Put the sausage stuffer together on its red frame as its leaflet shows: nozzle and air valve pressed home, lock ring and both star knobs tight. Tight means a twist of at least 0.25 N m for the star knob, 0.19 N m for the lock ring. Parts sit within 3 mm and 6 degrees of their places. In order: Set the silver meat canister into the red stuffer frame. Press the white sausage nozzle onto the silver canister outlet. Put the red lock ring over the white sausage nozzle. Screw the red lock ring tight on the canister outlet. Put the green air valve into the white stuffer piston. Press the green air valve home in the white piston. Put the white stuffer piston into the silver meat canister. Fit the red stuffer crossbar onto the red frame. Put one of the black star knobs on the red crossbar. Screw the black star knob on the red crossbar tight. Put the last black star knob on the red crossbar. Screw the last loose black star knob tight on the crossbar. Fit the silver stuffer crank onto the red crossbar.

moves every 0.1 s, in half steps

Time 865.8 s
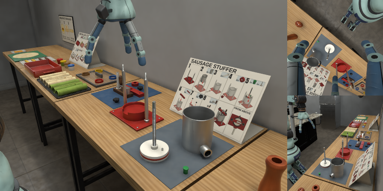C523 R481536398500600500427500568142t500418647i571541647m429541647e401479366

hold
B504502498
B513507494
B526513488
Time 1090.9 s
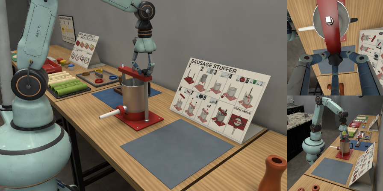C523 R499577492500600500600500494032t500476646i521512646m479513646e420485468

R498502499500576500500
R498504499500574500500
R498504499500572500500
R500502500500574500500
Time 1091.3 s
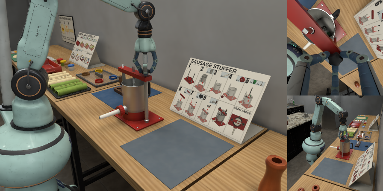C523 R499577492500600500585500447032t500476646i521512646m479513646e420485468

R500502500500574500500
R498504499500576500500
R498504499500576500500
R500502500500574500500
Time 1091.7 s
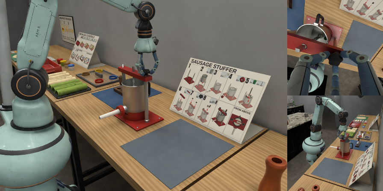C523 R499577492500600500537500407032t500476646i521511646m479513646e420485468

R499502502500574500500
R499504502500572500500
R500504500500574500500
R500502500500576500500t500511496i483492492m514490493
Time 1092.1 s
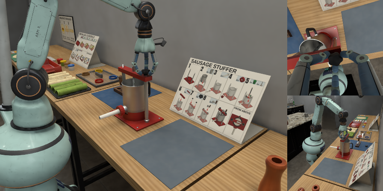C523 R499577492500600500483500402032t500476646i521512646m479513646e420485468

R500502500500574500500
R500504500500574500500
R499504502500574500500
R499502502500574500500
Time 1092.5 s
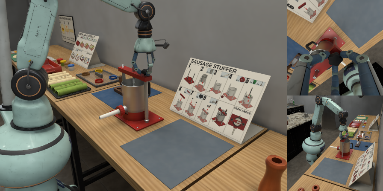C523 R499577491500600500433500426032t500476646i521512646m479512646e420485468

R499502502500562500500
R499504502500542500500
R499504502500524500500
hold
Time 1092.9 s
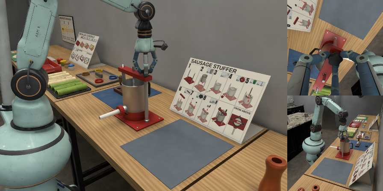C523 R499577491500600500415500447032t500476646i521512646m479512645e420485468

hold
R500500500500500500500
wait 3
Rt500510496i486493494m512492495
Rt500504499i494497498m505497498
Rt500499500i501500500m499500500
Rt500497500i502501500m498501500
Rt500495500i504502500m496502500
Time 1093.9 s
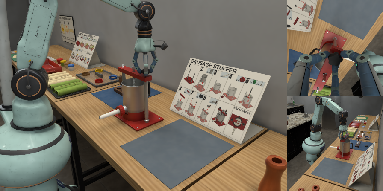C523 R499577491500600500415500447036t500474646i522512646m477513646e420485468

Rt500494500i506504500m494503500
Rm495503500
hold
hold
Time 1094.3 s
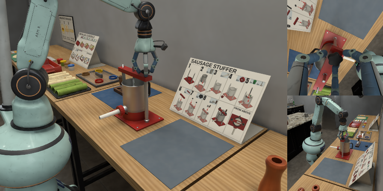C523 R499577492500600500415500447048t500468646i528516646m472516646e420485468

R500502500500488500500
R500504500500472500500
R500502500500444500500
R500500500500416500500
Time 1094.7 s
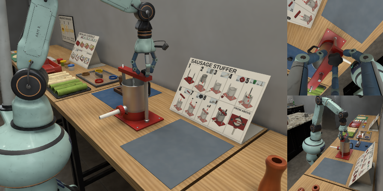C523 R499577492500600500429500430049t500468646i528516646m472516646e420485468

R500500500500400500500
R498500501500398500500
R498500501500398500500
R498500499500396500500
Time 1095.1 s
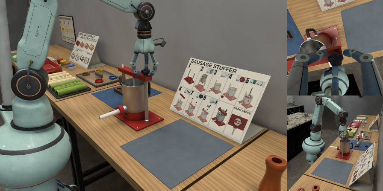C523 R498577492500600500497500400049t500468646i528516646m472516646e420485468

R500500500500396500500
R502502501500396500500
R502502501500394500500
R501500498500396500500
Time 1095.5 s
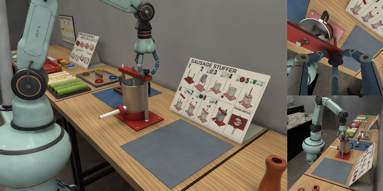C523 R498577492501600500569500427049t500468646i528516646m472516646e420485468

R501500498500398500500
R501500498499396502500
R500500500499396502500
R499500502500396500500
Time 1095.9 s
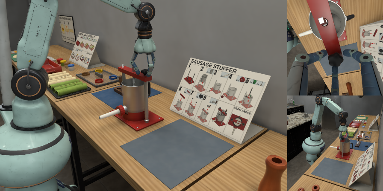C523 R498577491500600500600500495049t500468646i528516646m472516646e420485468

R499500502500394500500
R500500500500396500500
R502500501500398500500
R500498500500396500500
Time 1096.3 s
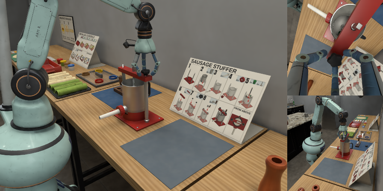C523 R499577492500600500574500568049t500468646i528516646m472516646e420485468

R500498500500396500500
R500500500500398500500
R500500500500398500500
R500500500500396500500
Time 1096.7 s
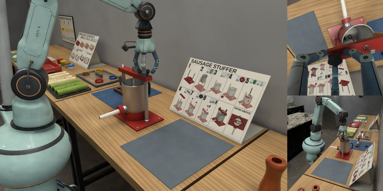C523 R498577492500600500505500600049t500468646i528516646m472516646e420485468

R500500500500396500500
R500500500500396500500
R500500500500396500500
R498500499500396500500
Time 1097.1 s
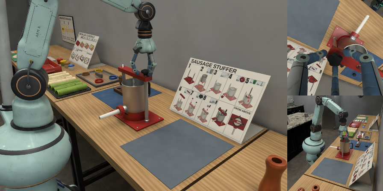C523 R498577492500600500440500580049t500468646i528516646m472516646e420485468

R500500500500398500500
R500500500500398500500
R500498500500420500500
R500496500501450498500
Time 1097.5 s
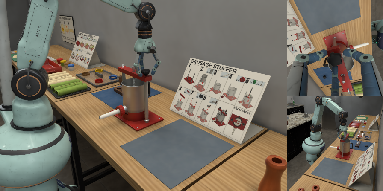C523 R498577492499600500401499513049t500468646i528516646m472516646e420485468

R500496500501476498500
R501498498500492500500
hold
R500500500t500503500i497499500m502499500
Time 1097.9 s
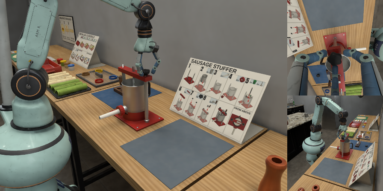C523 R499576491500600500400500502049t500468646i528516646m472516646e420485468

Rt500505500i496498500m504498500
Rt500503499i495497498m504498499
Rt500504500i496498500m505497500
Rt500504501i497498501m503498501
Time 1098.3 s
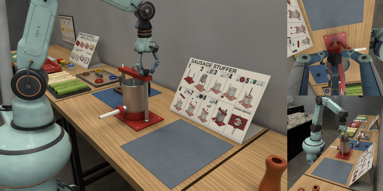C523 R498576492500600500400500502040t500472646i524514645m475514645e420485468

Rt500503501i498499501
Rt500499500i497498500m503498500
Rt500502499i498499499m501499499
Rt500507498i493496498m506496498
Rt500511496i489494495m511494495
Rt500512496i487492494m513493494
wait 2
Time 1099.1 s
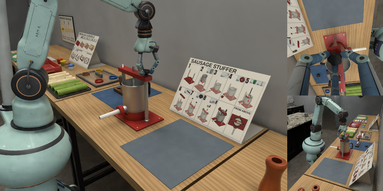C523 R499576491500600500400500502033t500476646i521512646m478513646e420485468

R500498500500514500500m512493495
R500498500500530500500
R500498500500558500500
R500498500500584500500
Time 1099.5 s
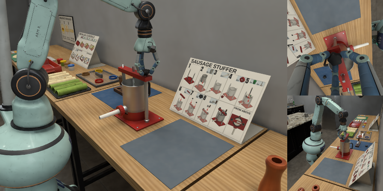C523 R499576492500600500403500525033t500476646i521512646m479513646e420485468

R500498500500596500500
R500498500500598500500
R500498500500596500500m511491495
R500498500500596500500
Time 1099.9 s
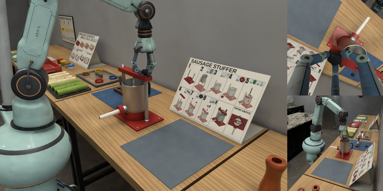C523 R499576492500600500444500583033t500476646i521512646m479513646e420485468

R500500500500598500500
R500500500500596500500
R500498500500596500500
R500498500500596500500
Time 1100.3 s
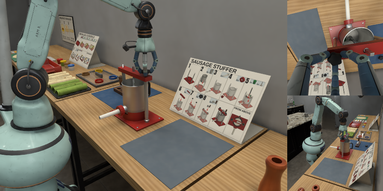C523 R499576492500600500513500599033t500476646i521512646m478513646e420485468

R498498499502598501500
R498498501502596501500
R498498501500596500500
R500498500500598500500
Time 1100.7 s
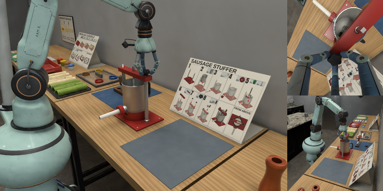C523 R499576492500600500570500572033t500476646i521512646m478513646e420485468

R500498500500598500500
R498498501500598500500
R498498501500598500500
R500498500500596500500
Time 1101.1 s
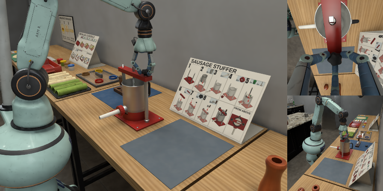C523 R499577492500600500600500498033t500476646i521512646m478513646e420485468

R500498500500598500500
R499498502500598500500
R498498499501596498500
R498498499501596498500
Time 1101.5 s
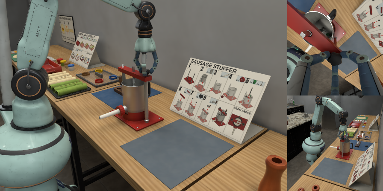C523 R499577492500600500573500432033t500476646i521512646m478513646e420485468

R498498501500598500500
R498498501500598500500
R498498501500596500500i487493494
R500498500500598500500
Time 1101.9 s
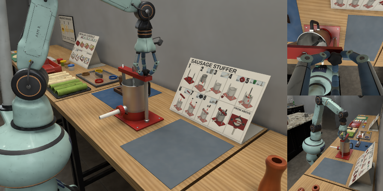C523 R499577492500600500518500402033t500476646i521512646m479513646e420485468

R500498500500596500500
R500498500500596500500
R500498500500598500500
R498498499500592500500
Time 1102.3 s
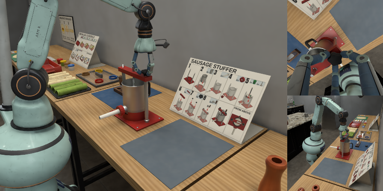C523 R499577492500600500448500415033t500476646i521512646m479513646e420485468

R498498499500570500500
R500498500500544500500
R500496500500520500500
R500496500500506500500
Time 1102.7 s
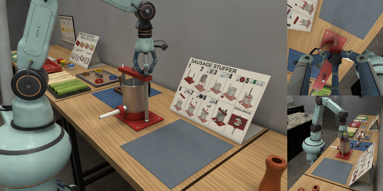C523 R499577492500600500415500447033t500476646i521512646m479513646e420485468

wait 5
R498494499
hold
hold
Rt500508497i490495496m509493496
Rt500503499i496498499m503498499
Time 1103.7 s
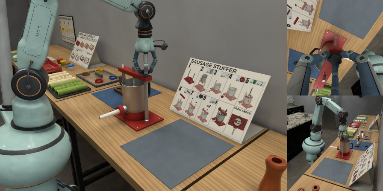C523 R499576491500600500415500447033t500476647i521512646m478513646e420485468

Rt500499500i501501500m499501500
Rt500497500i503502500m497502500
R500496500t500495500i504503500m496502500
Rt500493500i506503500m494503500
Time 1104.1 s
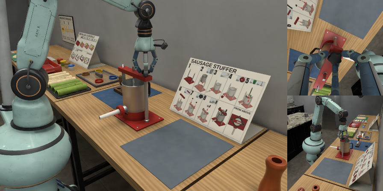C523 R499576491500600500415500447039t500472647i524514647m476514646e420485468

Rm496502500
Rt500497500i503501500
R500500500500498500500
R500500500500486500500
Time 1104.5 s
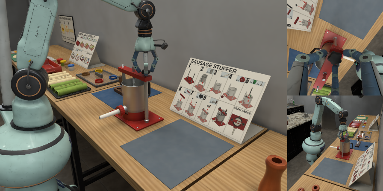C523 R499576491500600500416500445049t500467647i528516647m472516647e420485468

R500500500500470500500
R500500500500438500500
R500500500500410500500
R500500500500398500500
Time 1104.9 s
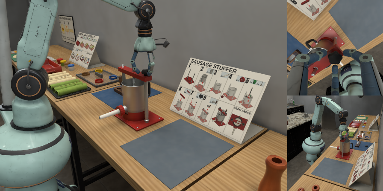C523 R499576491500600500454500411049t500467647i528516647m472516647e420485468

R500500500500398500500
R500500500500396500500
R500500500500396500500
R500500500500396500500
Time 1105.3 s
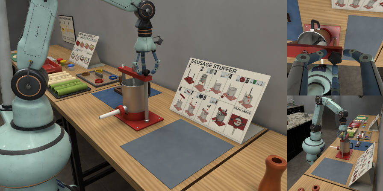C523 R499576492500600500530500405049t500467647i528516647m472516647e420485468

R499500502500396500500
R500500500500396500500
R500500500500396500500
R500500500500398500500
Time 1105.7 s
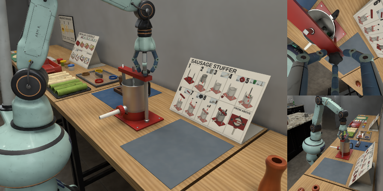C523 R499576492500600500589500454049t500467647i528516647m472516647e420485468

R500500500500398500500
R501500498500398500500
R501500498500396500500
R500500500499396502500
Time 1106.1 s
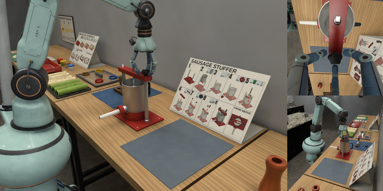C523 R499576491500600500596500529049t500467647i528516647m472516647e420485468

R499500502499396502500
R500500500500396500500
R500500500500396500500
R500500500500396500500
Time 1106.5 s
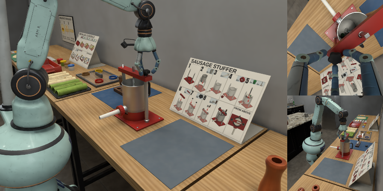C523 R498576492500600500548500588049t500467647i528516647m472516647e420485468

R500500500500396500500
R500500500500396500500
R500500500500396500500
R500500500500398500500
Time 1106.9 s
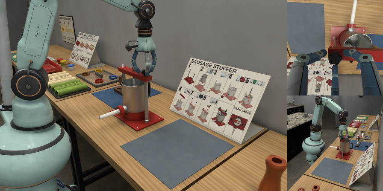C523 R499576492500600500472500596049t500467647i528516647m472516647e420485468

R500500500500396500500
R500500500500396500500
R500500500500396500500
R500500500500398500500
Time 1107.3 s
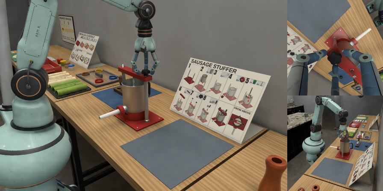C523 R499576492500600500417500556049t500467647i528516647m472516647e420485468

R500500500500402500500
R500502500500426500500
R500502500500456500500
R500502500500480500500
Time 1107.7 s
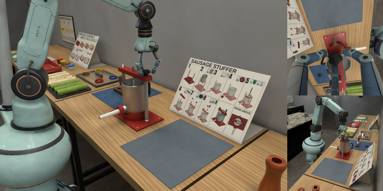C523 R499576492499600500400499503049t500467647i528516647m472516647e420485468

hold
hold
Rt500506500i495498500m505497500
Rm509495500
Rt500506500i495498500m504498500
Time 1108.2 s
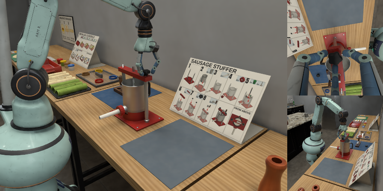C523 R499576492500600500400500502042t500471647i525515647m475514647e420485468

Rt500506500i495497500m504497500
Ri496497500m500500499
Rt500504498i496498498m505497498
Rt500506497i493496496m510494496
Rt500507497i492495496m511493496
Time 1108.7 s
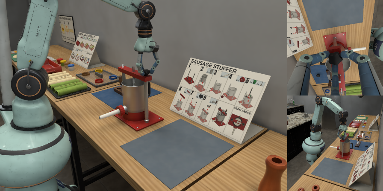C523 R499576492500600500400500502034t500475647i521512646m479512646e420485468

Rt500507497m510494496
hold
Rt500508497i492496497
Rm510494496
Ri491495496
Rm511493496
hold
R500500500m511493495
Rt500509497i490495496
Rm511492495
hold
Rt500509496i489494495m512492494
hold
R500500500500506500500t500510496
R500500500500520500500
R500500500500544500500i488494495m512491494
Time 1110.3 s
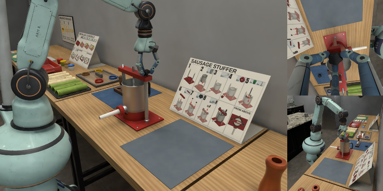C523 R499576492500600500400500506033t500475646i521512646m479513646e420485468

R498500499500572500500
R498500499500590500500
R500500500500598500500
R501500498498598499500
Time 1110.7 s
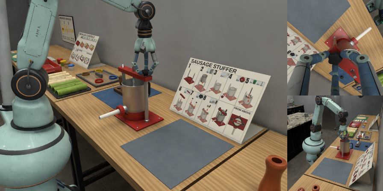C523 R498576492500600500418500558033t500475646i521512646m479512646e420485468

R501500498498596499500
R499500498500596500500
R499500498500598500500
R498500499500598500500
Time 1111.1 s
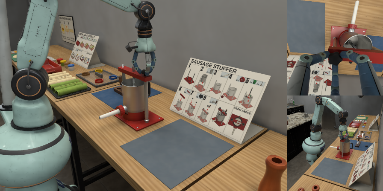C523 R499576492500600500477500597033t500475646i521512646m479512646e420485468

R498500499500596500500
R498500499500598500500
R500500500500598500500
R500500500502596501500
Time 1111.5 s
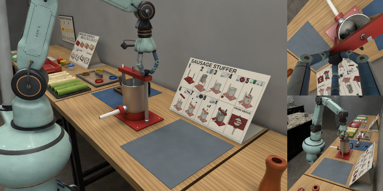C523 R499576492500600500556500583033t500475646i521512646m479512646e420485468

R500500500502596501500
R500498500500598500500
R498498499500598500500
R498498499500596500500
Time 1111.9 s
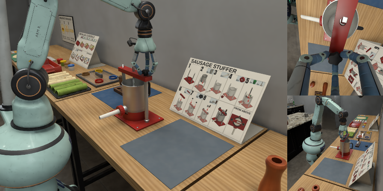C523 R499576492500600500597500525033t500475646i521512646m479512646e420485468

R498500499500596500500
R498500499500598500500
R498500499502598501500
R498500499502596501500
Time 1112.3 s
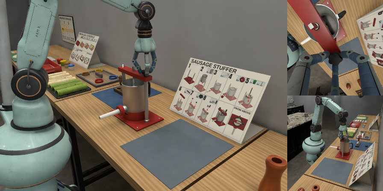C523 R499577491500600500589500454033t500476646i521512646m479513646e420485468

R498498499500598500500
R498498501500598500500
R499498502500598500500
R499498502500596500500i488495495m512489494
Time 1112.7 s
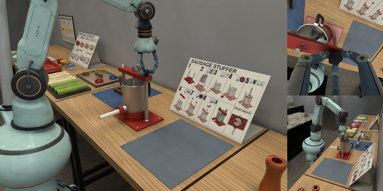C523 R499577491500600500544500410033t500475646i521512646m479513646e420485468

R499500502500596500500
R499500502500598500500
R499498502500598500500
R499498502500598500500
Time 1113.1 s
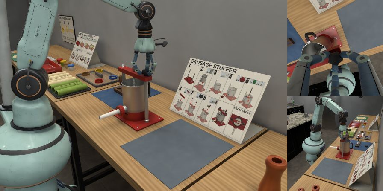C523 R499577491500600500473500404033t500475646i521512646m479512646e420485468

R499500502500596500500
R499500502500582500500
R499500502500556500500
R500500500500532500500
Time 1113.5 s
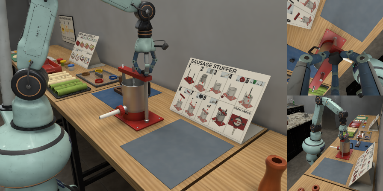C523 R499577492500600500418500442033t500475646i521512646m479512646e420485468

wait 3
Rt500505498i494497498m507495497
Rt500501500i500500501m501500500
Rt500498500i502501500m498501500
Rt500496500i504502500m496502500
